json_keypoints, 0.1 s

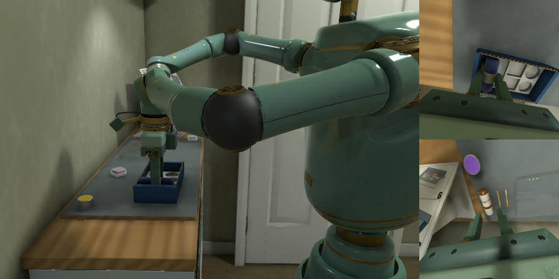R 629 -388 79, 22 -28 -93, 3 96 -28, 32. L 534 92 54, 0 0 -100, -3 -100 0, 27. Base. Camera 424 818 349, -1 -96 -26, -100 1 1
{"right": {"points": [602.8, -354.5, 190.9, 628.0, -413.3, 86.0, 629.9, -363.0, 71.3]}, "left": {"points": [533.9, 92.4, 173.6, 533.6, 69.1, 53.6, 535.1, 115.9, 53.6]}, "base": [0.0, 0.0, 0.000]}

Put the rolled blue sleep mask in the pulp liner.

{"right": {"points": [602.8, -354.5, 190.8, 628.0, -413.2, 85.9, 629.8, -362.9, 71.3]}, "left": {"points": [533.9, 93.2, 168.0, 533.8, 71.8, 47.9, 535.1, 114.7, 48.0]}, "base": [-0.1, -0.1, -0.001]}
